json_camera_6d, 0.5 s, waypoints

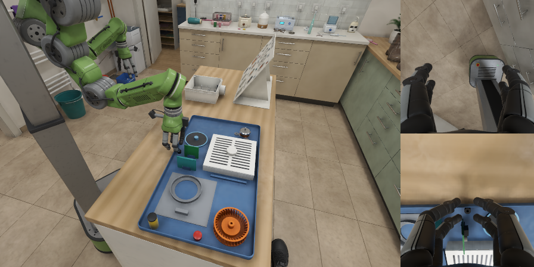R -98 42 785, -5 76 65, 24 -62 75, 22, tips 18 -19 147, 18 19 147, -18 19 147, -18 -19 147. L -448 -382 1267, -1 77 64, 65 49 -57, 126, tips 18 74 147, 18 -74 147, -18 -74 147, -18 74 147. Base. Camera 581, 1 -77 -64
{"right": {"position": [-0.098, 0.042, 0.785], "rotation": [-0.969, -0.191, 0.156, 0.242, -0.621, 0.745], "gripper": 0.022, "thumb": [0.018, -0.019, 0.147], "index": [0.018, 0.019, 0.147], "middle": [-0.018, 0.019, 0.147], "ring": [-0.018, -0.019, 0.147]}, "left": {"position": [-0.448, -0.382, 1.267], "rotation": [0.756, -0.411, 0.509, 0.654, 0.492, -0.575], "gripper": 0.126, "thumb": [0.018, 0.074, 0.147], "index": [0.018, -0.074, 0.147], "middle": [-0.018, -0.074, 0.147], "ring": [-0.018, 0.074, 0.147]}, "base": [0.000, 0.000, 0.000]}

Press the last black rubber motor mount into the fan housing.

{"right": {"position": [-0.099, 0.056, 0.799], "rotation": [-0.970, -0.189, 0.155, 0.241, -0.621, 0.746], "gripper": 0.022, "thumb": [0.018, -0.019, 0.147], "index": [0.018, 0.019, 0.147], "middle": [-0.018, 0.019, 0.147], "ring": [-0.018, -0.019, 0.147]}, "left": {"position": [-0.449, -0.382, 1.267], "rotation": [0.756, -0.411, 0.509, 0.654, 0.491, -0.576], "gripper": 0.126, "thumb": [0.018, 0.074, 0.147], "index": [0.018, -0.074, 0.147], "middle": [-0.018, -0.074, 0.147], "ring": [-0.018, 0.074, 0.147]}, "base": [0.000, 0.000, 0.001]}
